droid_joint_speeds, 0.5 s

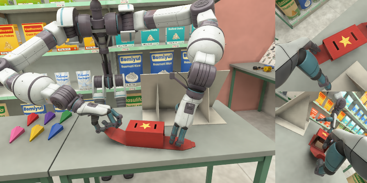R joints 77 39 -84 102 83 -25 -25, 625 76 46, 9 35 -93, 25 90 36, 27, tips 25 25 133, 25 91 135, 9 54 93. L joints 116 53 -127 84 115 -54 6, 662 360 65, -60 -7 -79, -77 32 56, 119, tips 21 14 152, 30 -130 154, 6 -130 154. Torso joints 503. Base. Camera 1286 174 463, -94 4 -34, 7 100 -6

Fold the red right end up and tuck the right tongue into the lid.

[0.09, -0.07, 0.02, 0.04, -0.16, -0.10, 0.26, 0.77, -0.002, -0.001, -0.002, 0.000, 0.000, 0.000, 0.000, 0.000, 0.000, 0.00, 0.00, 0.00, 0.00, 0.00, 0.00, 0.00, 0.00, 0.000, 0.000, 0.000, 0.000, 0.000, 0.000, 0.000, 0.000, 0.000, 0.000, 0.000, 0.000, 0.000]
